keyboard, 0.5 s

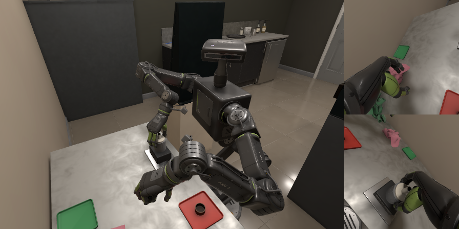R -69 594 709, 0 100 1, -65 1 -76, 52, tips 14 12 124, 23 80 125, 6 78 125, -10 40 60, -21 40 54. L -55 523 359, 0 100 0, 99 0 -13, 50, tips 16 -14 124, 24 -80 125, 6 -80 125, -10 -40 66, -22 -39 60. Base. Camera 1523, 0 53 85, 100 1 0

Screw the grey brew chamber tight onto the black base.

R> d1 r1 k1 e56 j1 x15 thumb 2 -2 0 index 1 2 1 middle 0 1 0 ring 0 2 -3 little 0 1 -3
